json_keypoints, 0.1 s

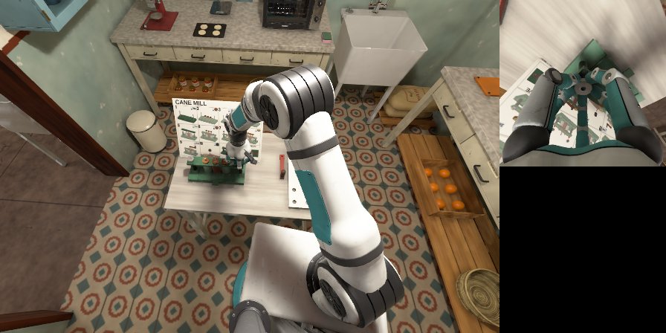R 483 347 108, 0 0 -100, 5 100 0, 24, tips 0 -19 146, 19 -7 146, 12 16 146, -12 16 146, -19 -6 146. Base. Camera 7 203 926, 49 10 -87, 20 -98 0
{"arm": {"points": [483.6, 347.2, 228.1, 482.4, 325.5, 108.1, 484.5, 369.4, 108.2], "thumb": [0.0, -19.3, 146.3], "index": [19.3, -6.7, 146.2], "middle": [11.8, 16.5, 146.2], "ring": [-12.4, 16.2, 145.8], "little": [-18.6, -6.2, 146.4]}, "base": [0.0, 0.0, 0.000]}

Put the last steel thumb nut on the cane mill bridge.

{"arm": {"points": [483.9, 347.1, 226.8, 482.2, 332.9, 106.8, 485.2, 361.7, 106.9], "thumb": [0.0, -8.9, 141.5], "index": [5.5, -0.7, 138.4], "middle": [3.6, -0.3, 136.3], "ring": [-5.5, 5.2, 139.8], "little": [-5.3, -0.1, 139.1]}, "base": [0.0, 0.1, 0.000]}
